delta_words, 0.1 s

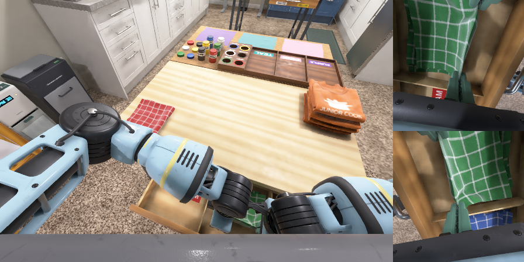R 189 548 51, 0 100 0, 35 0 94, 3. L 74 549 95, 0 100 0, -35 0 -94, 3. Base. Head 0 53. Camera 1274, 0 80 61, 100 0 0

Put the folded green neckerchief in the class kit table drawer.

R left 4 down 16 near 6 close 3 L left 3 down 16 near 7 tipaway 0 close 3 B500500500
